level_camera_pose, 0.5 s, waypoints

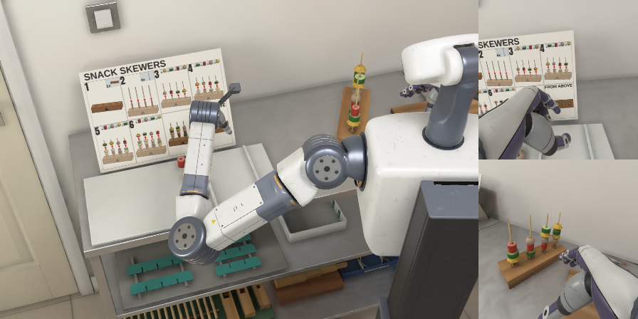R 497 1108 1365, -48 88 -2, -30 -14 94, 96, tips 15 -12 123, 21 106 124, 4 106 125, -13 107 122, -28 104 102. L -60 1099 1282, 42 86 27, 54 0 -84, 24, tips 15 -19 124, 15 -74 125, 6 -43 74, -10 -40 66, -21 -39 59. Base. Camera 1261, -1 69 72, 100 1 0
R624777591452588498470486594096t500500500i500500500m500500500r500500500l500500500 L485775571542586527554500416024t500500500i500500500m500500500r500500500l500500500 B500500500

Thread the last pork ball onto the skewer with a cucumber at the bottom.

L455801552529587541582500442025l500500499
